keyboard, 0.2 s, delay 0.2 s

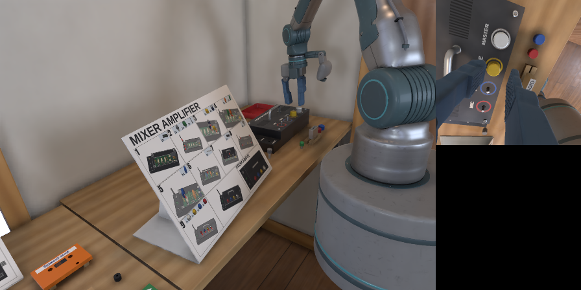R 291 356 1083, 9 99 -6, 80 -11 -60, 34. Base. Camera 1282, -3 43 90, 100 7 0

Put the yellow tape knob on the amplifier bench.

> f1
